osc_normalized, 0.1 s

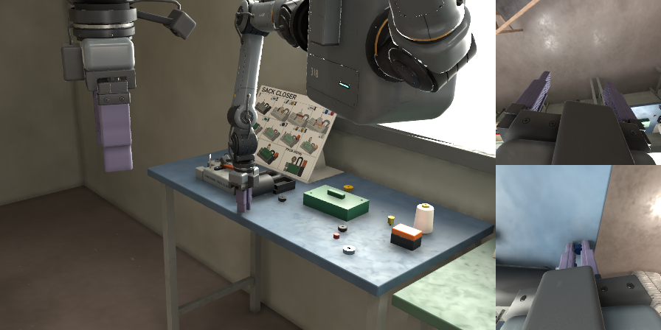R 94 -542 836, 0 0 -100, 80 60 0, 14. L 541 374 1353, 0 0 -100, 0 -100 0, 94. Base. Camera 587 1011 1550, -29 -90 -33, -95 31 1

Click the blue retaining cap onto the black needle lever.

[0.001, 0.000, 0.038, 0.000, 0.000, 0.000, 1.00, 0.000, 0.000, 0.000, 0.000, 0.000, 0.000, -1.00, 0.000, 0.000, 0.000]
